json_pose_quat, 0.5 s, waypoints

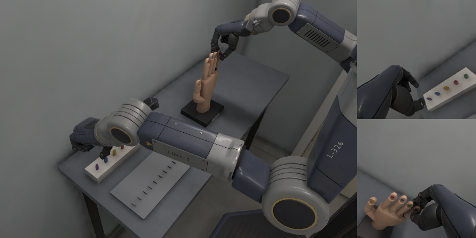R 457 -121 223, 13 -1 -99, 99 -10 13, 3, tips 14 37 123, 24 58 126, 5 53 123, -9 40 59, -20 38 54. L 539 324 105, 11 3 -99, -99 -1 -11, 16, tips 15 -25 124, 15 -69 125, 6 -43 74, -10 -40 66, -21 -39 59. Base. Camera 153 576 650, 38 -61 -69, -80 -59 9
{"right": {"position": [0.457, -0.121, 0.223], "rotation": [0.047, 0.740, 0.669, 0.043], "gripper": 0.003, "thumb": [0.014, 0.037, 0.123], "index": [0.024, 0.058, 0.126], "middle": [0.005, 0.053, 0.123], "ring": [-0.009, 0.040, 0.059], "little": [-0.020, 0.038, 0.054]}, "left": {"position": [0.539, 0.324, 0.105], "rotation": [0.049, -0.711, 0.701, -0.026], "gripper": 0.016, "thumb": [0.015, -0.025, 0.124], "index": [0.015, -0.069, 0.125], "middle": [0.006, -0.043, 0.074], "ring": [-0.010, -0.040, 0.066], "little": [-0.021, -0.039, 0.059]}, "base": [0.000, 0.000, 0.000]}

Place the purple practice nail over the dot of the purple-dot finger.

{"right": {"position": [0.456, -0.121, 0.223], "gripper": 0.000, "thumb": [0.017, 0.053, 0.118], "index": [0.021, 0.042, 0.120], "middle": [0.006, 0.051, 0.122], "ring": [-0.010, 0.040, 0.059], "little": [-0.020, 0.038, 0.055]}, "left": {"position": [0.544, 0.336, 0.076], "rotation": [0.029, -0.729, 0.683, -0.030], "gripper": 0.015, "middle": [0.006, -0.044, 0.074]}}
